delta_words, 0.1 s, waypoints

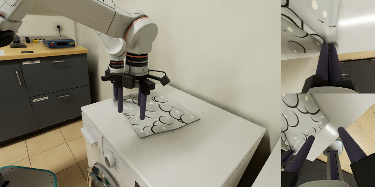R -5 277 440, 0 100 0, 57 0 -82, 75. L -94 367 694, 1 100 0, -72 0 -70, 9. Camera 406, 3 44 90, 100 -6 0

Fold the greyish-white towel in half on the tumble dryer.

R right 5 down 20 away 20 ccw 6 close 4 L left 17 tipaway 0 close 4
